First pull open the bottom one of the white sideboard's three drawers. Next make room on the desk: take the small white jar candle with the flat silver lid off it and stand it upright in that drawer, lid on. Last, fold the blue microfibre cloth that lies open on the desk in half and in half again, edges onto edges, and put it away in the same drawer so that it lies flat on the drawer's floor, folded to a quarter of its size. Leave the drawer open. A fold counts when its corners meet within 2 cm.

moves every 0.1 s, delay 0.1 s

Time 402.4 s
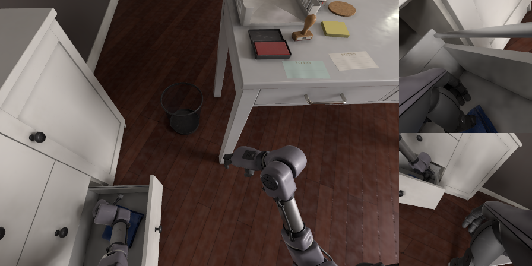C562 R537665300500600500413500550060t515509625i524584625m505584625r489540566l473537560e580654222 L388750275511599495591488461029t515475625i522431626m505431625r489460566l473463560e441649216 E480562

L510485496499517498500
L512489496499520499500
L512493496499520499500
L512496497499520499500
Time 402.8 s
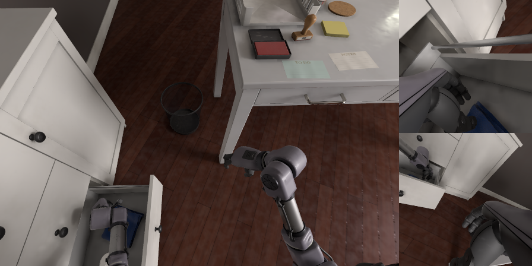C562 R537665300500600500413500550060t515509625i524584625m505584625r489540566l473537560e580653222 L392745274511599492580486441030t515476624i523430626m505430625r489460566l473463560e445652205 E480562

L512496497499520499500
L512496496500519500500
L513497495500520500500
L513497495499520499500
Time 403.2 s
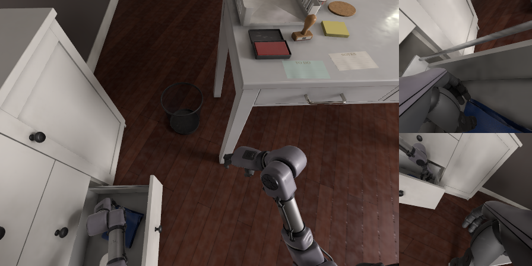C562 R537665300500600500413500550060t515509625i524584625m505584625r489540566l473537560e580654222 L396743272509599488563485424030t515476624i523430626m505430625r489460566l473463560e446654199 E480562

L513497496499520499500
L512496497500520499500
L512496496500520499500
L512496495499520499500
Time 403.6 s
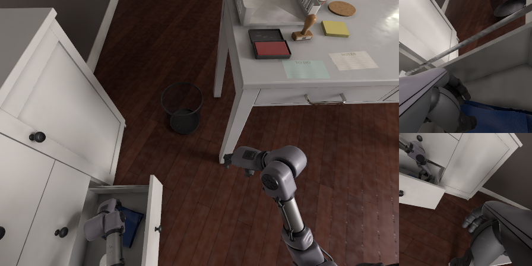C562 R537665300500600500413500550060t515509625i524584625m505584625r489540566l473537560e580654222 L402741270505599485535484408030t515476624i523430626m505430625r489460566l473463560e447654194 E480562

L512497495499520500500
L512497495499519500500
L512498496500520500500
L511499496500520500500
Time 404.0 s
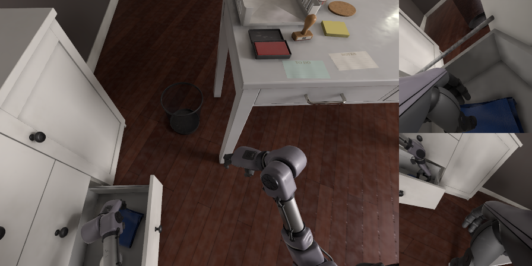C562 R537665300500600500413500550060t515509625i524584625m505584625r489540566l473537560e580654222 L407740268501599483507483402030t515476624i523430626m505430625r489460566l473463560e446654191 E480562

L510500496500520501500
L509500496500519501500
L509501495501519501500
L509502495501519501500
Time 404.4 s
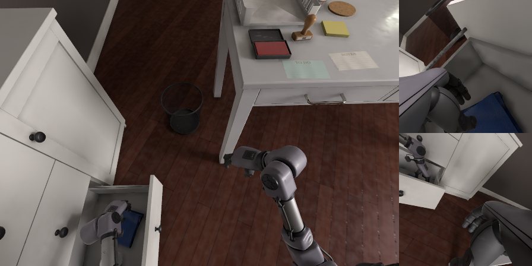C562 R537665300500600500413500550060t515509625i524584625m505584625r489540566l473537560e580654222 L411740266494599484480483404030t515476624i523430626m505430625r489460566l473463560e446654190 E480562

L509502495501519501500
L509501495500520501500
L509501495500520501500
L508501496501519501500
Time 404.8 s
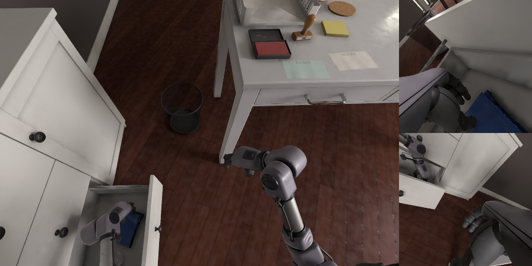C562 R537665300500600500413500550060t515509625i524584625m505584625r489540566l473537560e580654222 L414740264488599488454484413030t515476624i523430626m505430625r489460566l473463560e445654189 E480562

L507501496501517501500
L506500497500513501500
L504500498500508501500
L502500499500504500500
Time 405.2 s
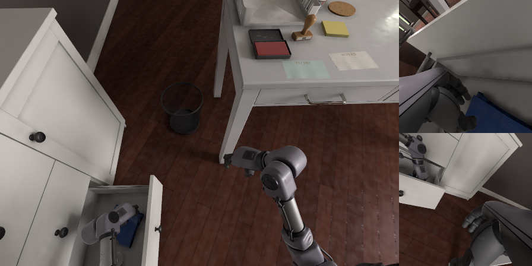C562 R537665300500600500413500550060t515509625i524584625m505584625r489540566l473537560e580654222 L417741263484598492434483427030t515476624i523430626m505430625r489460566l473463560e446654190 E480562

hold
L500500500
L500500500500500500500
Li500501500
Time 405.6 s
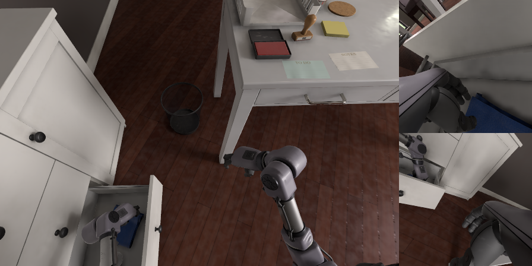C562 R537665300500600500413500550060t515509625i524584625m505584625r489540566l473537560e580654222 L418741262484598493432483429030t515476624i523430626m505430625r489460566l473463560e446654190 E480562

L501501500500503501500
L501502499499506501500t500499500m500501500
L503503498499511501500
L503504498499515501500t500498500i500501500m500502500
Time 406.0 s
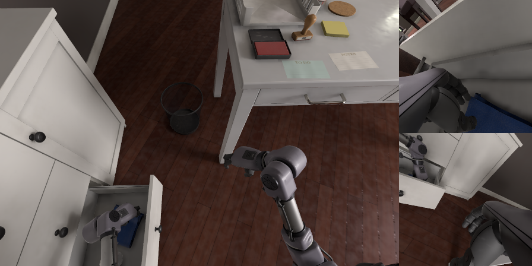C562 R537665300500600500413500550060t515509625i524584625m505584625r489540566l473537560e580654222 L418741262482598493428482433030t515476624i522431626m505431625r489460566l473463560e446654191 E480562

L504505497498518501500t500499500m500501500
L505505496498519501500t500499500i500501500m500501500
L505505496498519502500i500501500
L504505496498519502500t500499500i500501500m500501500
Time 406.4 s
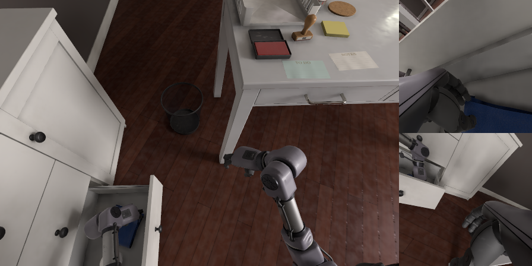C562 R537665300500600500413500550060t515509625i524584625m505584625r489540566l473537560e580654222 L420743261479598496413480454027t515474624i522432626m505432625r489460566l473463560e446654195 E480562

L504505496498520502500t500495499i500503499m500502499l500500499
L504505496498519501500t500498500i500501500m500501500l500499500
L505505496498519501500t500497500i500502500m500501500
L504505497498519502500t500501500i500500501l500500501
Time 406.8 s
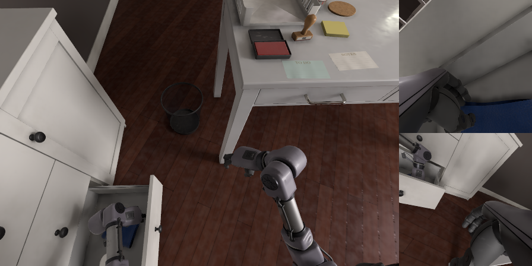C562 R537665300500600500413500550060t515509625i524584625m505584625r489540566l473537560e580654222 L421745259476597500405477477022t515471624i522434625m505434625r489460566l473462559e447654199 E480562

L504506497498517502500
L504506497498515502500l500501500
L503507498498511501500i500500499
L502508499499506501500
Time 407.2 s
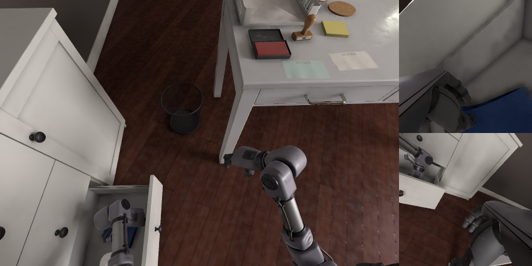C562 R537665300500600500413500550060t515509625i524584625m505584625r489540566l473537560e580654222 L423748258474596504404474504023t515472624i522434626m505434625r489460566l473463560e449653204 E480562

L501509499500502501500
L501508499500500502500t500499500i500501500m500501500
L501508499t500497500l500500499
L501507500500500501500t500499500i500500501l500499500
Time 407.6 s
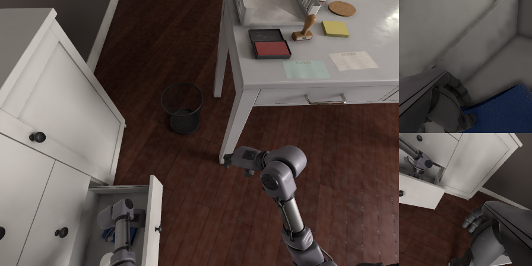C562 R537665300500600500413500550060t515509625i524584625m505584625r489540566l473537560e580654222 L423751258472596504404472507022t515472624i522435625m505435625r489460566l473463560e449653207 E480562

L500506500500500502500i500499500
L499503500t500495499i500503499m500503499r500500499l500500499
L499502500500500502500t501488497i499507498m500506498r500500497l500500497
L498500500t501484495i499508498m500508497
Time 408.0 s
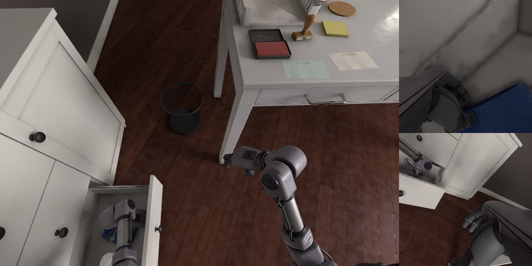C562 R537665300500600500413500550060t515509625i524584625m505584625r489540566l473537560e580654222 L423753258470595504405470507017t515468624i522436625m505437624r489460565l473462559e449652208 E480562

L498500500i500506498r500500497l500500497
L497499500500500499500t501493498i500504499m500504499r500500497
L497499500500500497500l500500498
L497498501500500495500i500502500m500502500r500500497l500500498
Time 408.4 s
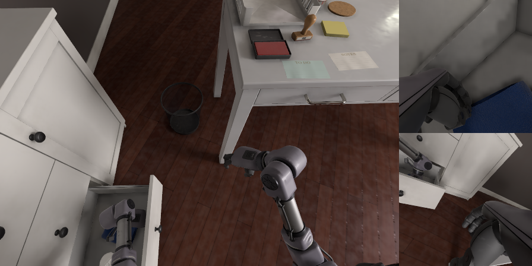C562 R537665300500600500413500550060t515509625i524584625m505584625r489540566l473537560e580654222 L422753258471596504405470507000t516455620i521443623m505444622r489460561l473462555e449652208 E480562

L497499501500500495500t500497499i500503500m500502500l500499498
L497499500500500495500t500496499i500504499m500503500r500499497l500499498
L498499500500500495500l500499498
L498499500500500495500t501496499i500504499m500503500r500499498l500499498
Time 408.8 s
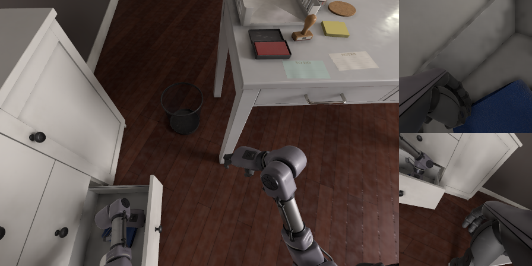C562 R537665300500600500413500550060t515509625i524584625m505584625r489540566l473537560e580654222 L422753258476597504403476507000t516454620i521444624m505445622r488459559l473461553e446651210 E480562

L498499500499500496500t501495498i500505499r500499498
L498500500499500497500l500499499
Lm500502499r500499499
L500499500500500499500t501494498i500506498
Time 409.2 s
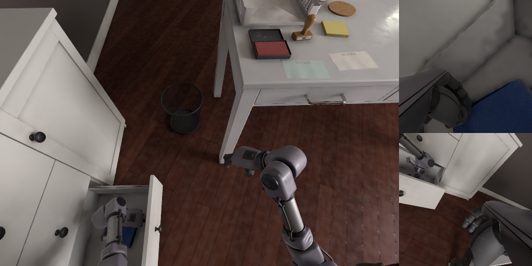C562 R537665300500600500413500550060t515509625i524584625m505584625r489540566l473537560e580654222 L421753258482598503402482508000t516454620i521445624m505447623r488458556l472460551e442650213 E480562

L500498499m500502499
L499496499m500502499
L498493499
L498490499m500502499
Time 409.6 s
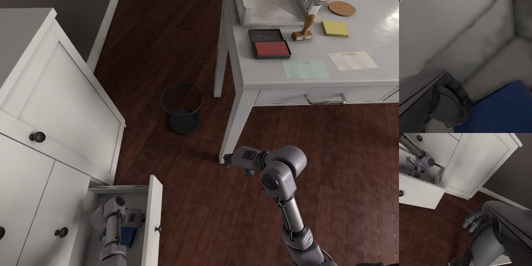C562 R537665300500600500413500550060t515509625i524584625m505584625r489540566l473537560e580654222 L421752258483599503402483508000t516454621i521445624m505448623r488457556l472460551e442650212 E480562

L498489499t501494498
L498490499
L498492499
L499495499m500502499
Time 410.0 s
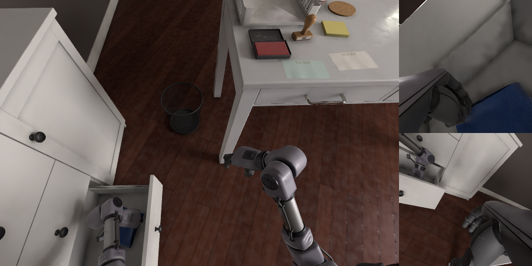C562 R537665300500600500413500550060t515509625i524584625m505584625r489540566l473537560e580654222 L420747258483598503402483508000t516454621i521445624m505448622r488457556l472460551e443651208 E480562

hold
L500499501
Lt501493497
hold
hold
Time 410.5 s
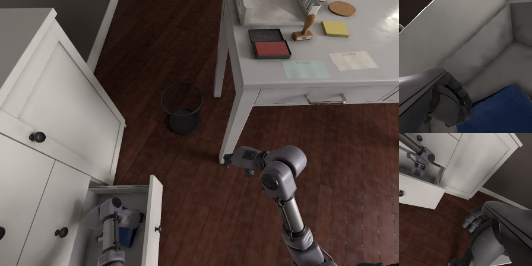C562 R537665300500600500413500550060t515509625i524584625m505584625r489540566l473537560e580654222 L420746257483598503402483508000t516453621i521445624m505449622r488457556l472460551e443652206 E480562

L501501501
L502503502t501494498
L503505503
L504507503
L504507503t501493497i499507498
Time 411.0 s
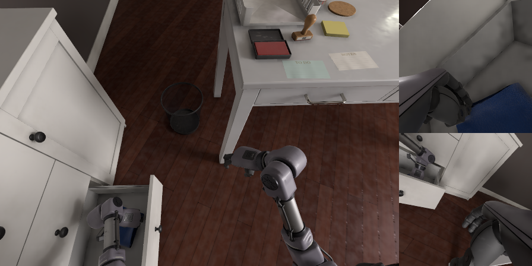C562 R537665300500600500413500550060t515509625i524584625m505584625r489540566l473537560e580654222 L420747258483598503402483508000t516453621i521445624m505449622r488457556l472460551e443651208 E480562

L504507503
L502505502
L501503501m500503499
L500501500
